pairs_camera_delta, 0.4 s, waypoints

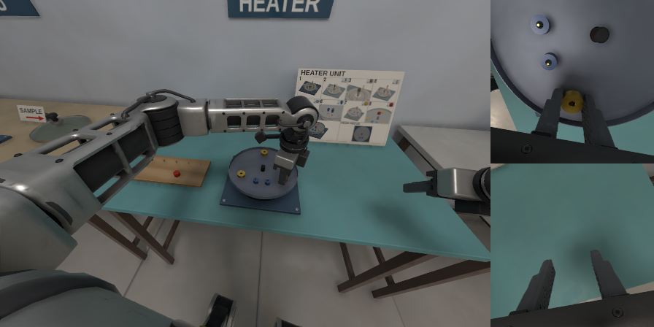R 405 61 371, 13 20 97, 97 16 -16, 45. L 119 42 500, 0 72 70, 51 -60 62, 25. Base. Head 17 44. Camera 1257, 0 -72 -70

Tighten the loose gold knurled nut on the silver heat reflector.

R: position x=+0 y=+0 z=+0 rotation rx=+0.2 ry=+0.2 rz=+0.1 grip=+1 | L: position x=+0 y=+0 z=-1 rotation rx=+0.0 ry=+33.3 rz=+32.4 grip=-11 | base forward=-1 left=+0 turn_left=+0.0 | head pan=-0.6 tilt=+0.0
